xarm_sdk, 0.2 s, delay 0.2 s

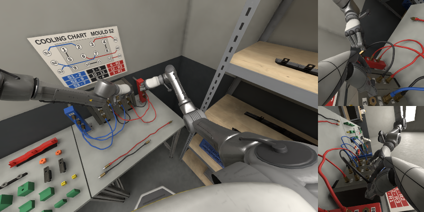R 770 -112 219, 54 52 -66, -39 85 34, 0, tips 18 39 122, 19 60 124, 7 49 67, -11 47 60. L 744 17 208, 46 14 -88, -37 93 -4, 10, tips 17 -32 122, 18 -70 124, 7 -47 80, -11 -44 71. Base. Camera 134 -26 712, 65 -22 -73, -32 -95 0
right.set_servo_cartesian([770.0, -112.2, 219.3, 152.6, 41.6, -174.3])
right.set_gripper_position(0)
right.move_thumb(17.7, 39.0, 122.4)
right.move_index(19.0, 60.0, 123.8)
right.move_middle(7.0, 48.8, 67.4)
right.move_ring(-10.6, 46.8, 60.4)
left.set_servo_cartesian([743.9, 17.4, 207.6, -177.2, 28.4, -157.1])
left.set_gripper_position(79)
left.move_thumb(16.7, -32.4, 121.9)
left.move_index(17.9, -69.9, 123.5)
left.move_middle(6.6, -46.6, 80.2)
left.move_ring(-10.7, -43.9, 70.8)
base.move(0.0, 0.0, 0.0)

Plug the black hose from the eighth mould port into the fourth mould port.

right.set_servo_cartesian([752.6, -79.1, 212.6, 163.5, 37.9, -167.4])
right.move_thumb(18.7, 50.8, 118.4)
right.move_index(21.4, 49.5, 118.7)
left.set_servo_cartesian([732.5, 44.6, 225.0, -174.1, 34.1, -156.1])
left.set_gripper_position(76)
left.move_thumb(16.1, -31.8, 122.0)
left.move_index(17.7, -70.1, 123.5)
left.move_middle(6.2, -47.3, 80.8)
left.move_ring(-10.7, -43.9, 70.9)
base.move(-0.1, 0.1, 0.0)
